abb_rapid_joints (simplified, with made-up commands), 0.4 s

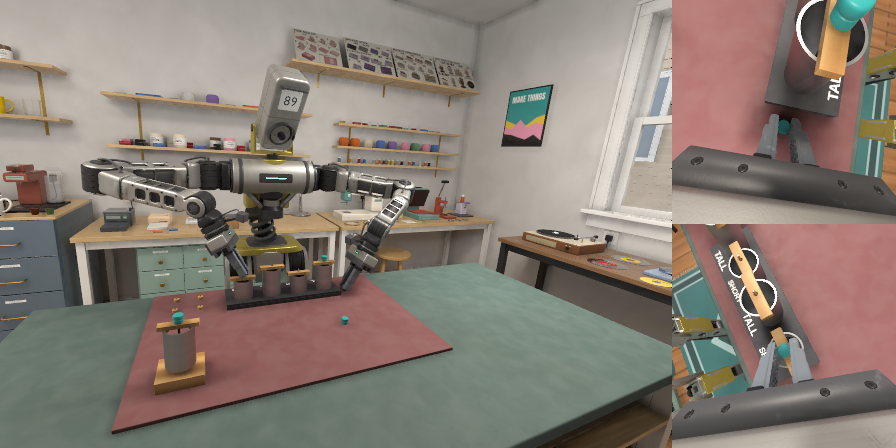R joints 91 67 -102 127 -89 51 -16, 369 -148 942, 14 48 -86, 96 -27 0, 16. L joints 79 62 -102 112 -80 50 -49, 384 165 867, 0 -50 -87, -100 1 0, 16. Torso joints 421. Base. Camera 1201 -246 1269, -89 40 -22, 40 92 6
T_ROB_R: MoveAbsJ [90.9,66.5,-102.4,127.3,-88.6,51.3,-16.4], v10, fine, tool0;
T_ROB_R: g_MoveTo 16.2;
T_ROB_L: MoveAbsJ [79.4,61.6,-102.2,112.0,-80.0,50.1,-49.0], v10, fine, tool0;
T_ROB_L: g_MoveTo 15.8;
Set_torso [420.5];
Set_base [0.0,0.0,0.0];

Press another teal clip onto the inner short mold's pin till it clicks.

T_ROB_R: MoveAbsJ [90.8,66.4,-102.4,126.9,-88.0,51.5,-16.8], v10, fine, tool0;
T_ROB_R: g_MoveTo 35.0;
T_ROB_L: g_MoveTo 0.4;
